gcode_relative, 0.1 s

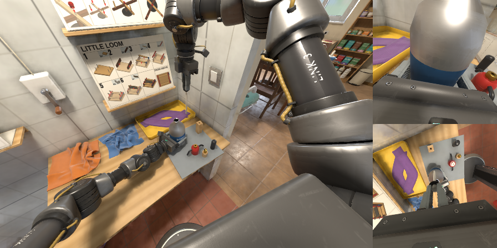R 618 -225 387, -1 -1 -100, -98 -19 1, 12. L 617 -175 65, 46 -87 -17, -89 -47 0, 92. Base. Head -22 45. Camera 126 -30 668, 66 -26 -70, -37 -93 0

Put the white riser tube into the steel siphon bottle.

T1 G91 G1 X-1.2 Y10.0 Z-0.7 A0.0 B0.0 C0.0 S7.2
T2 G91 G1 X0.0 Y0.0 Z0.0 A0.0 B0.0 C0.0 S80.0
